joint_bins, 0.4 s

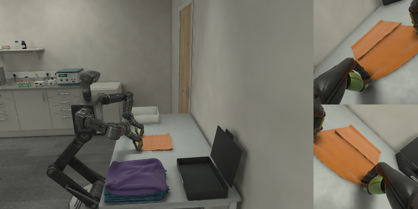R joints 86 41 -112 130 32 -76 99, 408 -108 18, 2 1 -100, 100 8 2, 1, tips 15 38 126, 21 53 126, 3 54 126, -13 47 122, -28 49 109. L joints 87 41 -112 129 33 -75 99, 411 112 18, 2 -1 -100, -100 7 -2, 0, tips 16 -35 126, 21 -51 126, 8 -50 126, -12 -47 121, -28 -49 109. Torso joints 364. Base. Camera 547 -1640 852, 1 95 -30, 100 -2 -2

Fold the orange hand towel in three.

129 128 129 129 130 127 128 0 128 128 128 128 128 128 128 128 128 128 128 128 128 128 128 129 128 129 129 130 127 127 0 128 128 128 128 128 128 128 128 128 128 128 128 128 128 128 128 128 128 128
